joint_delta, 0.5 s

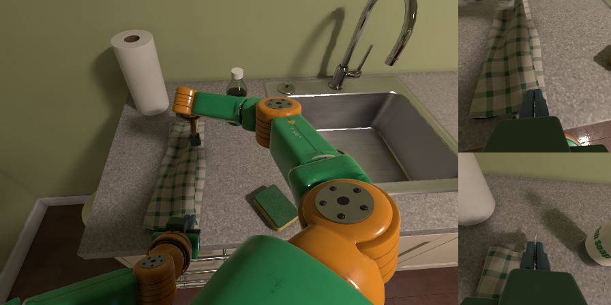R joints 64 45 -73 63 -146 64 -104, 528 -401 958, 46 -48 -74, -72 -69 0, 3. L joints 73 -5 -115 102 -157 59 -97, 311 -160 927, 42 -53 -74, -78 -62 0, 2. Torso joints 880. Camera 103 -59 1443, 41 -47 -78, -75 -66 0

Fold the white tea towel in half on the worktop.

R481492497492488483525499 L499498499496504498498504
